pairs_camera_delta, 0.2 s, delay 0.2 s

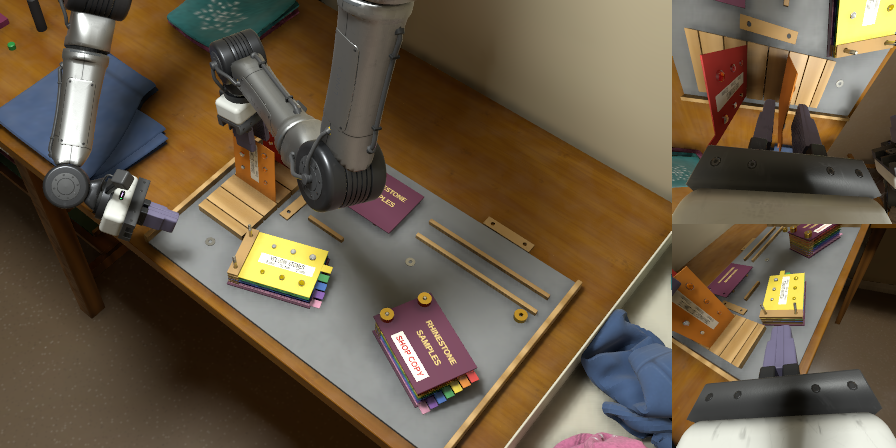R -279 -5 1523, 92 33 23, -15 80 -58, 0. L -146 -152 1591, 7 67 74, -63 60 -49, 24. Base. Camera 2185, 0 -58 -81

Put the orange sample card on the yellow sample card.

R: position x=+0 y=+0 z=+0 rotation rx=+0.1 ry=+0.0 rz=+0.0 | L: position x=+1 y=+12 z=+12 rotation rx=+0.1 ry=-0.2 rz=-0.1 grip=-24 | base forward=+0 left=+0 turn_left=+0.0
